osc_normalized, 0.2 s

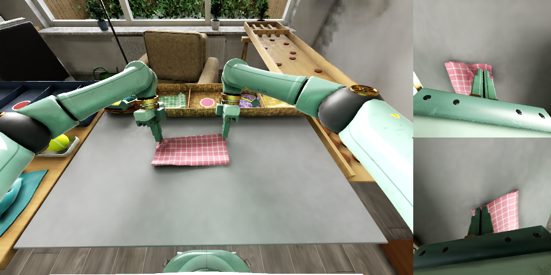R 557 -71 796, -41 9 -91, -91 -4 40, 2. L 536 179 799, -37 -8 -93, 91 -25 -34, 1. Base. Head 0 52. Camera 216 0 1206, 62 0 -78, 0 -100 0

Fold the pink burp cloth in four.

[0.000, 0.000, 0.000, 0.000, 0.000, 0.000, 0.90, 0.006, -0.004, 0.002, -0.072, -0.035, -0.171, 0.96, 0.000, 0.000, 0.000, 0.000, 0.000]
